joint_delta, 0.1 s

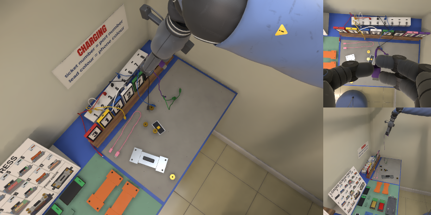R joints 18 146 -32 85 -69 44 -147, 370 -939 1380, 21 -22 -95, -73 -68 0, 4, tips 0 -17 159, 15 6 161, -15 14 161. Torso joints 596. Base. Camera 427 -610 1880, -8 -35 -94, -98 19 1

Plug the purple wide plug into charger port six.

R500500500500500501499496t500503498i500497498m500496498 B500500500
